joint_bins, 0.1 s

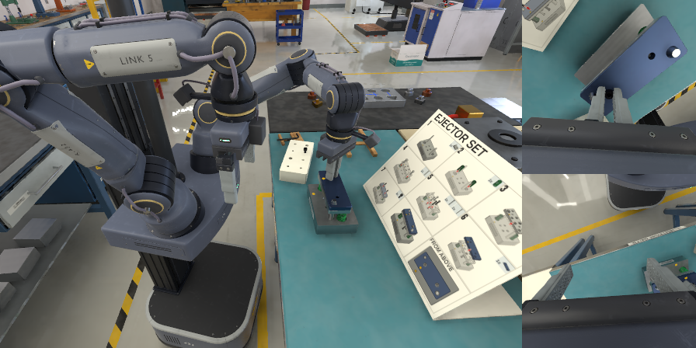R joints -18 -10 -1 103 -19 93 17, 302 -243 280, 0 0 -100, 0 100 0, 110. L joints 9 62 70 84 -67 94 -149, 482 15 110, 0 0 -100, -57 -82 0, 11. Torso joints 480. Base. Camera 433 -616 589, -19 76 -62, 97 22 -2

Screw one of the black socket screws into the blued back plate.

128 128 128 128 128 128 128 255 128 128 128 128 128 128 122 0 128 128 128 128
